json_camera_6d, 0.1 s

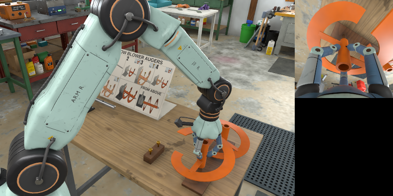R 186 186 804, -2 87 49, 60 -39 70, 22, tips 0 -18 145, 16 9 145, -18 10 146. Base. Camera 694, 2 -87 -49
{"arm": {"position": [0.186, 0.186, 0.804], "rotation": [-0.803, -0.308, 0.511, 0.596, -0.386, 0.704], "gripper": 0.022, "thumb": [0.000, -0.018, 0.145], "index": [0.016, 0.009, 0.145], "middle": [-0.018, 0.010, 0.146]}, "base": [0.000, 0.000, 0.000]}

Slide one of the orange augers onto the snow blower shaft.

{"arm": {"position": [0.180, 0.160, 0.797], "rotation": [-0.800, -0.356, 0.482, 0.596, -0.388, 0.703], "gripper": 0.008, "thumb": [0.000, 0.005, 0.131], "index": [-0.013, -0.006, 0.125], "middle": [0.013, -0.008, 0.122]}, "base": [0.000, 0.000, 0.000]}
